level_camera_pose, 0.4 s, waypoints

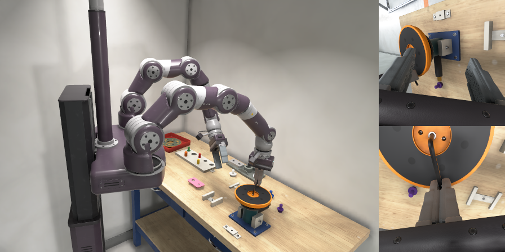R 318 621 1022, 0 100 0, -89 0 46, 4. L 169 585 1106, 20 71 -68, -20 71 68, 74. Base. Camera 787, 1 35 94, 100 -4 0
R579655505500600500411500546004 L542646526520571432480571568074 B500500500

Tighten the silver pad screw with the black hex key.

R587655498500600500449500586000
